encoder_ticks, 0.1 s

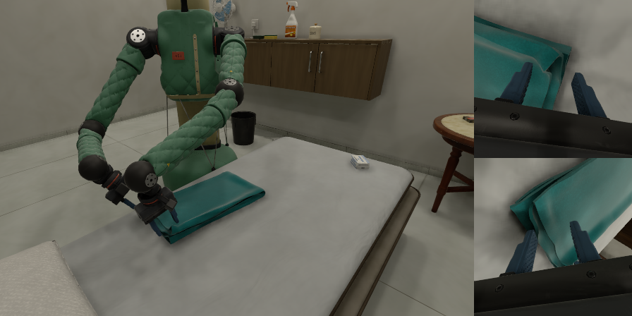R joints 37 27 -38 81 79 -78 -5, 842 -114 56, -2 68 -74, -52 62 59, 46. L joints 72 1 -86 35 74 -90 -105, 971 -7 56, -17 17 -97, 61 -76 -24, 55. Torso joints 375. Camera 1639 199 614, -90 3 -44, 4 100 -2
2467,2355,1614,2966,2949,1165,1988,46,2862,2056,1064,2451,2889,1025,854,55,375

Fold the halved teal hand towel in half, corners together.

2470,2365,1619,2980,2955,1155,1996,46,2870,2086,1072,2502,2898,1055,871,55,374
